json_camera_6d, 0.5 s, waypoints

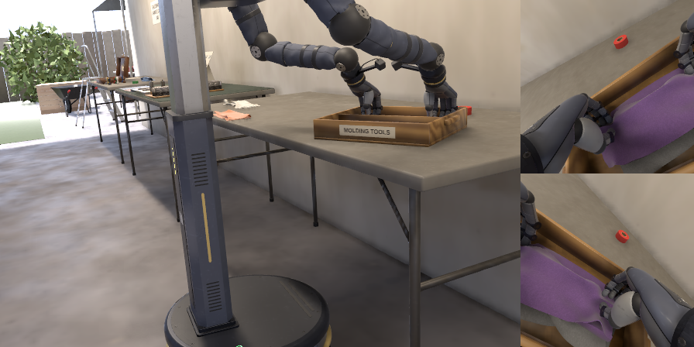R 508 -151 1471, 1 96 28, 64 -22 74, 13, tips 16 37 121, 21 62 123, 4 67 124, -12 65 121, -27 67 109. L 359 -172 1596, 13 97 19, -64 22 -73, 12, tips 16 -37 121, 21 -63 124, 4 -65 124, -13 -64 122, -28 -66 109. Base. Camera 1086, -8 -97 -25
{"right": {"position": [0.508, -0.151, 1.471], "rotation": [-0.769, -0.174, 0.615, 0.639, -0.225, 0.736], "gripper": 0.013, "thumb": [0.016, 0.037, 0.121], "index": [0.021, 0.062, 0.123], "middle": [0.004, 0.067, 0.124], "ring": [-0.012, 0.065, 0.121], "little": [-0.027, 0.067, 0.109]}, "left": {"position": [0.359, -0.172, 1.596], "rotation": [0.754, 0.026, -0.656, -0.645, 0.224, -0.731], "gripper": 0.012, "thumb": [0.016, -0.037, 0.121], "index": [0.021, -0.063, 0.124], "middle": [0.004, -0.065, 0.124], "ring": [-0.013, -0.064, 0.122], "little": [-0.028, -0.066, 0.109]}, "base": [0.000, 0.000, 0.000]}

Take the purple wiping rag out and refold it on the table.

{"right": {"position": [0.505, -0.150, 1.468], "rotation": [-0.769, -0.175, 0.615, 0.639, -0.224, 0.736], "gripper": 0.000, "thumb": [0.016, 0.045, 0.119], "index": [0.021, 0.056, 0.123], "middle": [0.004, 0.061, 0.124], "ring": [-0.012, 0.059, 0.121], "little": [-0.027, 0.061, 0.109]}, "left": {"position": [0.356, -0.171, 1.593], "rotation": [0.754, 0.027, -0.656, -0.645, 0.222, -0.732], "gripper": 0.000, "thumb": [0.016, -0.044, 0.120], "index": [0.021, -0.056, 0.123], "middle": [0.004, -0.060, 0.124], "ring": [-0.013, -0.060, 0.122], "little": [-0.028, -0.061, 0.109]}, "base": [0.000, 0.000, 0.000]}
